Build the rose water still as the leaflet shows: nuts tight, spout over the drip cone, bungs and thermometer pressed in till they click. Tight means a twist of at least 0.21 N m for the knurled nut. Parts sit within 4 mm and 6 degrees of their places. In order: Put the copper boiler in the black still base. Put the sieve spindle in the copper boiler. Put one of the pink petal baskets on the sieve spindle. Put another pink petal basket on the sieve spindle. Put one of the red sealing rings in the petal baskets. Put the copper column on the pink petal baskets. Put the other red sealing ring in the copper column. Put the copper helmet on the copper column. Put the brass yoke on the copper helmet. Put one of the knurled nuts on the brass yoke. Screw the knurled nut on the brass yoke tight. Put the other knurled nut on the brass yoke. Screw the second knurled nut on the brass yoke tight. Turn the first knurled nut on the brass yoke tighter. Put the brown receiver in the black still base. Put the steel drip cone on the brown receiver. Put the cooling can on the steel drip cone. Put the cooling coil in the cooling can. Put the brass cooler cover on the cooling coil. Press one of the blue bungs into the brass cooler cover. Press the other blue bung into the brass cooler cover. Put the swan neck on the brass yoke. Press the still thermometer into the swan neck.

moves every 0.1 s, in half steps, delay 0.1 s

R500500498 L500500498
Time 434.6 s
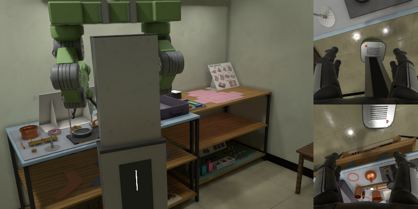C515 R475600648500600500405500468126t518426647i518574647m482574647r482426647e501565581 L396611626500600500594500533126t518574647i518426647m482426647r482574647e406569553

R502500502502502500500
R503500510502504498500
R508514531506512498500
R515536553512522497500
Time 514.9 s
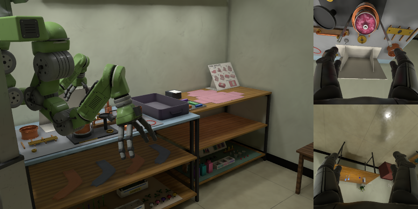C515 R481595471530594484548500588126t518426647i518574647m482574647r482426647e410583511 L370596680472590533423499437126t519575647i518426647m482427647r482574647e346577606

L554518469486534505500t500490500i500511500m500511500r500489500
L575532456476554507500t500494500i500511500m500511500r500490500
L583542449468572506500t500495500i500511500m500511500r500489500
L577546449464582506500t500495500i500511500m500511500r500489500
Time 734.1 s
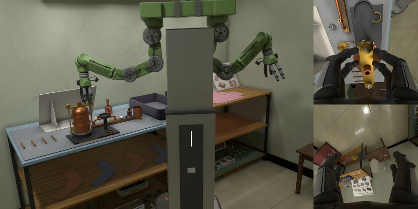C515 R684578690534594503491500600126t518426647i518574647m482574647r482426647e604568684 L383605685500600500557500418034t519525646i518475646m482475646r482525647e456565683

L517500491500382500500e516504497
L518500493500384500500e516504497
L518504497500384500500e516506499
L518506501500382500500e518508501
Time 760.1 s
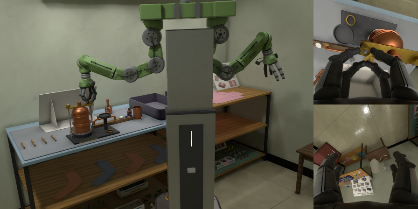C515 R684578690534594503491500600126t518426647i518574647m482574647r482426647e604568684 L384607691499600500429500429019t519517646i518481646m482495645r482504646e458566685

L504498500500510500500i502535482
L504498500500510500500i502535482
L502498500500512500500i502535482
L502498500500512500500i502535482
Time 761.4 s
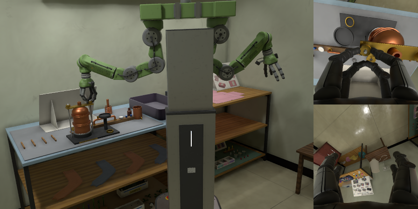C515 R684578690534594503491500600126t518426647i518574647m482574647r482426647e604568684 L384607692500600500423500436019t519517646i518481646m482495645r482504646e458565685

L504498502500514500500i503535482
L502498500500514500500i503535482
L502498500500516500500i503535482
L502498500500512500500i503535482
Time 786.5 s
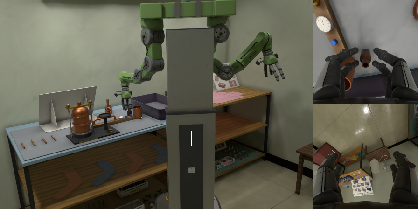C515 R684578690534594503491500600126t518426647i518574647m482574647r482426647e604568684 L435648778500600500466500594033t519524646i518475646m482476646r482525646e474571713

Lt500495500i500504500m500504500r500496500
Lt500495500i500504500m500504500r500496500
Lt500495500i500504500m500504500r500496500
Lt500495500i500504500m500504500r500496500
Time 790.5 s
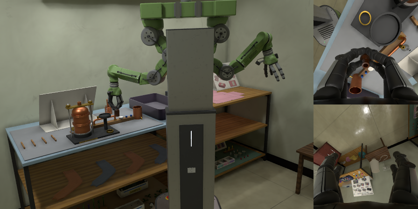C515 R685578690534594503491500600126t518426647i518574647m482574647r482426647e604568684 L425627708496600502404496528000t519504646i518493646m482486646r482515646e498571680

L486526405500446498500e505500512
L464522430498452496500
L451524451496460494500
L452530463496466494500
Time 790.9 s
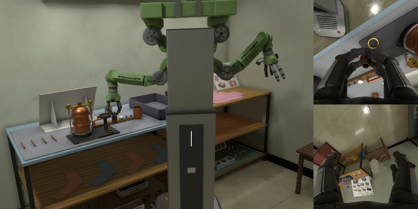C515 R685579690534594503491500600126t518426647i518574647m482574647r482426647e604568684 L423632688497600502401497490000t519504646i518493646m482486646r482515646e501571681

L469538476498480496500
L489540487
L500526496
hold
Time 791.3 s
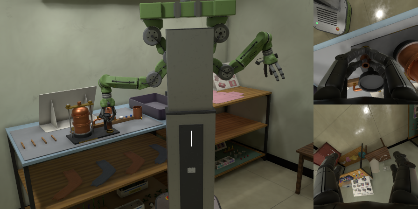C515 R684578690534594503491500600126t518426647i518574647m482574647r482426647e604568684 L417640683501600501403501475000t519504646i518493646m482486646r482515646e493574682

L502500500
hold
hold
hold
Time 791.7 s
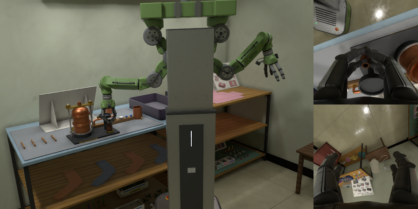C515 R685578690534594503491500600126t518426647i518574647m482574647r482426647e604568684 L417641682500600501403500475000t519504646i518493646m482486646r482515646e493575682

hold
hold
hold
L500500502
hold
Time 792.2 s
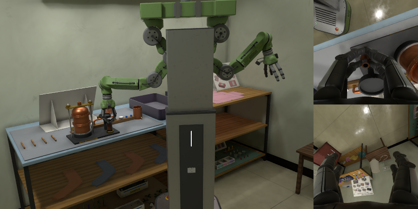C515 R685578690534594503491500600126t518426647i518574647m482574647r482426647e604568684 L417641682500600501403500475000t519504646i518493646m482486646r482515646e493575682

hold
hold
L500506500e498490500
L500510500500500498500e496492500
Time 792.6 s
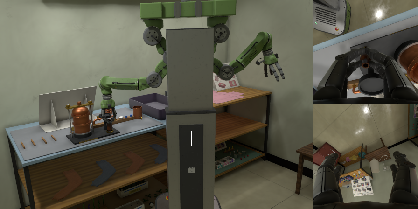C515 R684578690534594503491500600126t518426647i518574647m482574647r482426647e604568684 L417641683500600501403500475000t519504646i518493646m482486646r482515646e493575682

L500508502
L500504500
L500500500
hold
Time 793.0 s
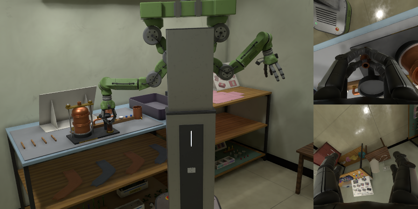C515 R684578690534594503491500600126t518426647i518574647m482574647r482426647e603567684 L417643683501600501403501475000t519504646i518493646m482486646r482515646e493574682

hold
hold
L498500500
L498502502502500498500
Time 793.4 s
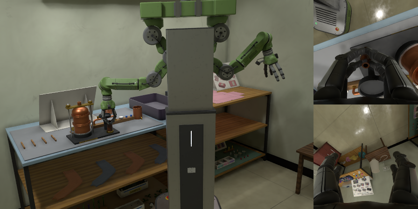C515 R685578690534594503491500600126t518426647i518574647m482574647r482426647e603567684 L417643683501600501403501475000t519504646i518493646m482486646r482515646e493574682

L498504502
L498508502
L498510500
L500510500
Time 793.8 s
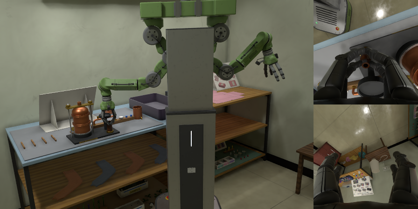C515 R684578690534594503491500600126t518426647i518574647m482574647r482426647e603567684 L416644683502600501403502475000t519504646i518493646m482486646r482515646e492574682

L500510500
L500508500
L500506500
hold
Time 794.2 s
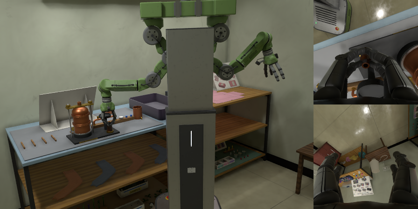C515 R685578690534594503491500600126t518426647i518574647m482574647r482426647e603567684 L416646683502600502403502475000t519504646i518493646m482485646r482515646e491575682

hold
L498502502500498500500
Lt500494496i500511494m500511496r500489496
Lt500507499i500498498m500501499r500499499
Lt500515500i500486500m500493500r500507500
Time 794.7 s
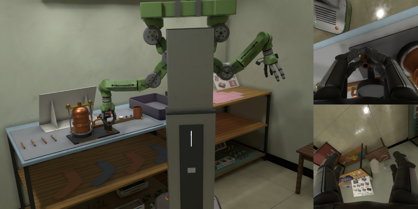C515 R685578690534594503491500600126t518426647i518574647m482574647r482426647e603567684 L416646684501600502403502474000t519504646i518493646m482485646r482515646e491575682

Lt500517501i500484501m500492501r500508501
L498500500m500492501r500509501
Lm500496501r500504501
L500496498
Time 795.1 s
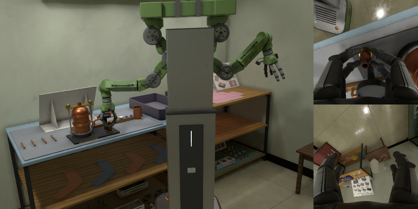C515 R685578690534594503491500600126t518426647i518574647m482574647r482426647e603567684 L416646684501600502403502474025t519521647i518480646m482478646r482522646e491575682

L502480498
L502456500
L498428504
L495412510500496502500
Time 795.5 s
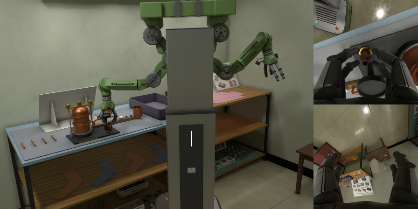C515 R684578690534594503491500600126t518426647i518574647m482574647r482426647e603567684 L416642684501600502403502474029t519522647i518477647m482477647r482523647e492574682

L490418529500486504500
L485434553498472508500
L473454585497456514500
L459470608499442520500
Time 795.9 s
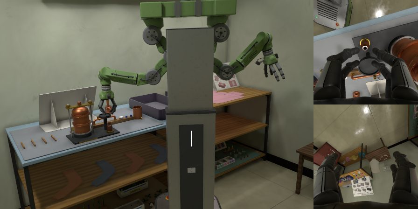C515 R685578690534594503491500600126t518426647i518574647m482574647r482426647e603567684 L415626689497600501407498464029t519522647i518477647m482477647r482523647e492570682

L443488615501432522500
L427500610504424526500
L413510589508418531500
L402520568514414535500
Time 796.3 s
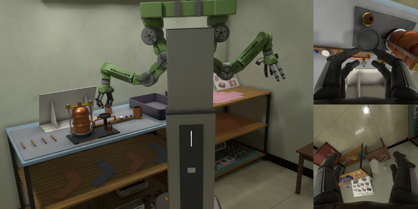C515 R685578690534594503491500600126t518426647i518574647m482574647r482426647e604567684 L403622711483598495434484427029t519522647i518477647m482477647r482523647e483574686

L394536562518412537500
L396554566522414537500
L414574569522422535500e449506547
L438586566522434533500
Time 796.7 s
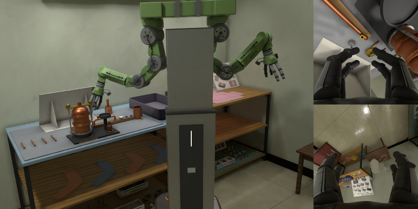C515 R684578690534594503491500600126t518426647i518574647m482574647r482426647e604567684 L382629725465593487493484402029t519522647i518477647m482477647r482523647e470578695

L463574550518452527500
L476550533515468519500
L489526513509484511500
hold
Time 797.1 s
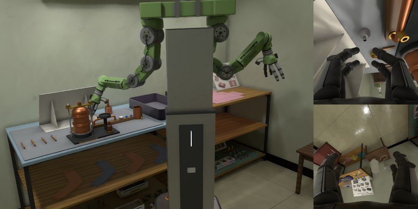C515 R684578690534594503491500600126t518426647i518574647m482574647r482426647e604567684 L371643736454587482532497405029t519522647i518477647m482477647r482523647e463578703

hold
L500498496
hold
hold
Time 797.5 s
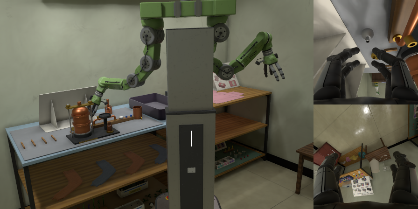C515 R684578690534594503491500600126t518426647i518574647m482574647r482426647e603567684 L371645737453586483534500406029t519522647i518477647m482477647r482523647e463578703

L499518490
L499538484
L501550484
L502546492
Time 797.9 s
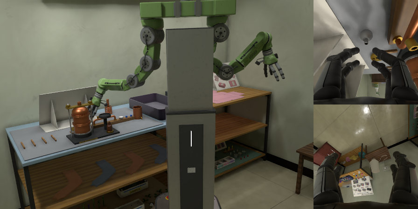C515 R684578690534594503491500600126t518426647i518574647m482574647r482426647e603567684 L371648735453586483534500406029t519522647i518477647m482477647r482523647e462579703

L504530496
hold
hold
hold
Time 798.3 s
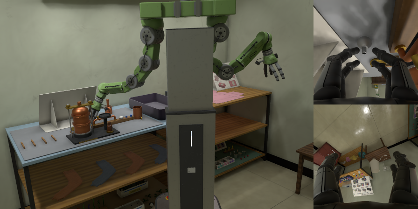C515 R684578690534594503491500600126t518426647i518574647m482574647r482426647e603567684 L371655735453586483534500406029t519522647i518477647m482477647r482523647e462580703

hold
L500500498
Lt500497500i500503500m500503500r500497500
L498500500t500495500i500505500m500505500r500495500
L496500502t500495500m500506500
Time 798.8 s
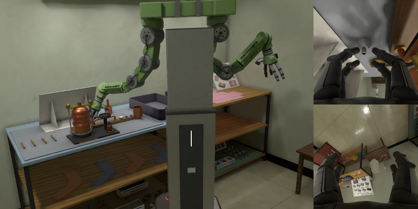C515 R684578690534594503491500600126t518426647i518574647m482574647r482426647e603567684 L371655735453586483534500406026t519521647i518478647m482478647r482522647e462580703

L498498502t500495500i500505500m500506500r500495500
Lt500495500i500505500m500506500r500495500
L500496500t500495500i500505500m500506500r500495500
Lt500495500i500505500m500506500r500495500
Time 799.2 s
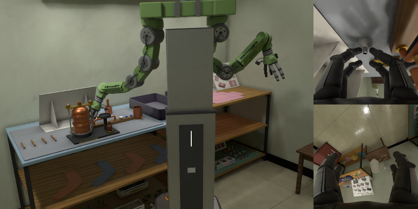C515 R684578690534594503491500600126t518426647i518574647m482574647r482426647e603567684 L370655735453586483534500406014t519515647i518484647m482485647r482516647e461579704

Lt500495500i500505500m500506500r500495500
Lt500495500i500505500m500506500r500495500
L500500498t499500500i500500499m500506500r500495500
Li500500499m500505499r500495500
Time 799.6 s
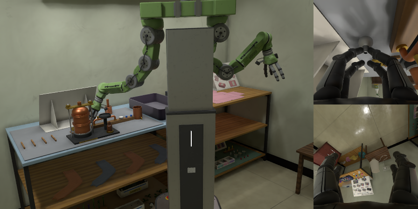C515 R684578690534594503491500600126t518426647i518574647m482574647r482426647e603567684 L370655735453586483534500406007t519511647i518487647m482491647r482511647e461579704

Lt500501499i500501499m500496499r500502500
L500500500t500507499i500496500m500489500r500509500
Lt500508499i500494500m500489500
L502498500
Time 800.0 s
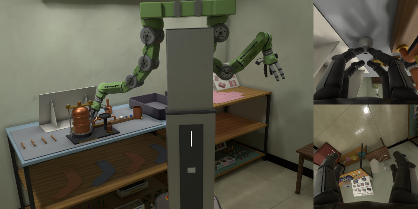C515 R684578690534594503491500600126t518426647i518574647m482574647r482426647e603567684 L370655735453586483534500406013t518515646i518485647m482488646r482513647e461579704

L504496500t500502500i500497500m500496500
hold
L500498500i500501500
hold
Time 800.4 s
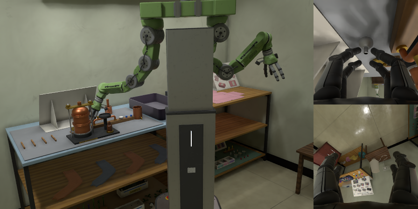C515 R684578690534594503491500600126t518426647i518574647m482574647r482426647e603567684 L370655735453586483534500406021t518519646i518481647m482482647r482518647e461579704

Lt500499500
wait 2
L502496500t500496500i500505500m500505500r500495500
hold
Lt500496500i500505500m500505500r500495500
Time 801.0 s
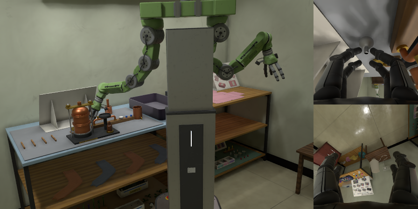C515 R684578690534594503491500600126t518426647i518574647m482574647r482426647e603567684 L370655736453586483534500406016t518516646i518484647m482484647r482516647e461579704

L502500498t500496501i500505500m500505500r500494500
Lt500496500i500505500m500505500r500494500
Lt500495500i500505500m500505500r500494500
Lt500500499i500500499m500505500r500494500
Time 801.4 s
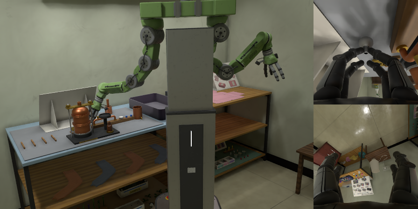C515 R684578690534594503491500600126t518426647i518574647m482574647r482426647e603567684 L371655736453586483534500406008t518512647i518488647m482490647r482509647e461579704

Li500500499m500505500
Lt500496498i500506497m500503498r500496498
Lt500492498i500511497m500507496r500493496
Lt500493498
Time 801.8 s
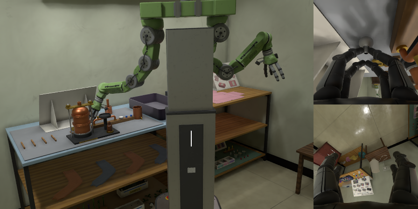C515 R684578690534594503491500600126t518426647i518574647m482574647r482426647e603567684 L371655736453586483534500406008t518512646i518488647m482493647r482506647e461579704

hold
Li500510496
hold
L500500500
hold
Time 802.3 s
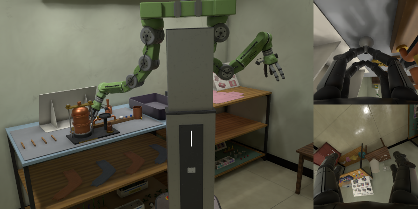C515 R684578690534594503491500600126t518426647i518574647m482574647r482426647e603567684 L371655736453586483534500406006t518511647i518489647m482493646r482505646e461579704

hold
hold
R514500501488496497500t500506500i500495500m500495500r500505500e506496504 L500480498
R532500504472492494500t500511500i500489500m500489500r500511500e510490509 L502460500500500498500e502494498
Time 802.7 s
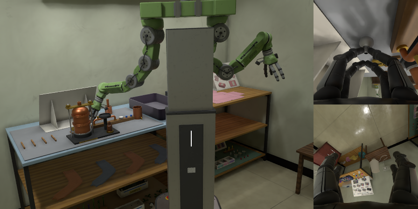C515 R684578690534594503491500600126t518426647i518574647m482574647r482426647e603567684 L371655736453586483534500406006t518511647i518489647m482493646r482505646e461579704

R551494511453486489500t500511500i500489500m500489500r500511500e521488519 L515448509498504496500e502498498
R563488518437482486500t500509500i500489500m500489500r500511500 L537452518496510494500
R564474528427480484500t500507500i500489500m500489500r500511500 L570452534493520490500
R556464535423480483500t500506500i500489500m500489500r500511500 L597454548491526485500
